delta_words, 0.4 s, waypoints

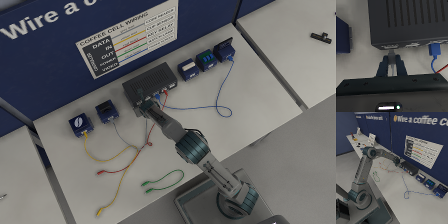R -144 1395 569, -23 89 40, 87 0 49, 17. Base. Camera 1441, -1 93 36, 100 1 0

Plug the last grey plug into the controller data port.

R left 5 up 1 away 10 tipaway 1 tipleft 1 close 8 B500500500
